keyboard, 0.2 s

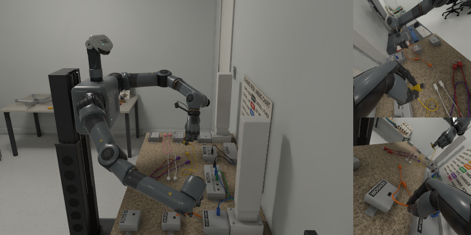R 52 733 926, 2 100 3, 10 -4 99, 0, tips 16 41 123, 24 49 125, 6 45 64, -14 43 56. L 53 600 1311, -17 97 15, -12 -17 98, 3, tips 18 -32 124, 24 -58 125, 6 -45 63, -14 -43 56. Base. Camera 808, 0 34 94, 100 0 0

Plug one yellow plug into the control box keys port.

L> f27 s19 k2 q4 j4 x3
